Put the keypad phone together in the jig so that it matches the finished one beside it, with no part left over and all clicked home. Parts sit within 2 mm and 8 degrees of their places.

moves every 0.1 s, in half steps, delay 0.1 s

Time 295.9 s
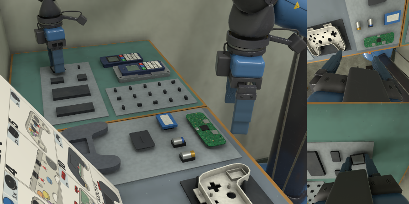C531 R429604481500600501453500588042e504527499 L539582384500600500508500600094e608546418

hold
hold
hold
R502484500
R506470501
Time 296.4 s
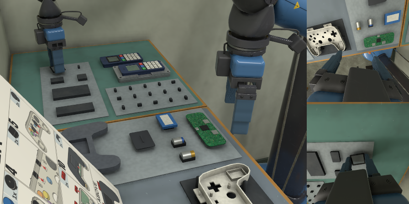C531 R429604481500600501453500588042e505527499 L539582384500600500508500600094e608546418

R527470500500502500500
R551480499500504500500
R565490498500506500500
R571496497500506498500
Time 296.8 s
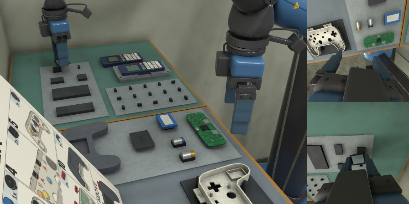C531 R436599481500600500455499589042e516536501 L539582384500600500508500600094e607546418

R571500497500506498500
R571502495500508500500
R571502495500508500500
R571500497500506498500
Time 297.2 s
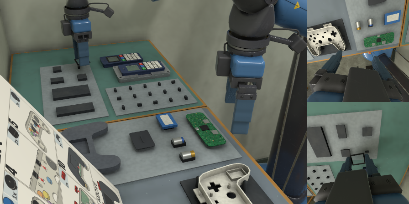C531 R452598480499600500460500592042e531544503 L539582384500600500508500600094e607546418

R571500497500506498500
R573500496500508498500
R571500497500508500500
R571500497500506500500
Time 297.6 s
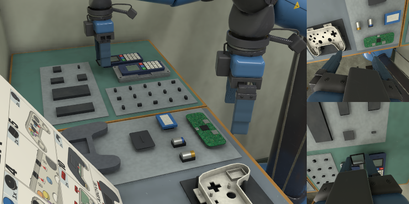C531 R468598479500600500465500594042e545549507 L539582384500600500508500600094e607546418

R571500497500504498500
R567502498500504498500
R549510498
R529516500500502500500
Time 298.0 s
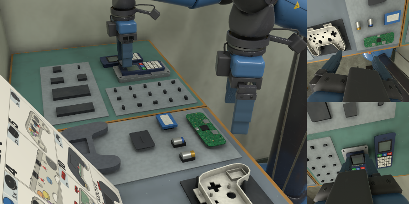C531 R483599478500600500468500595042e556551511 L539582384500600500508500600094e607546418

R512512499
R502504500
hold
hold
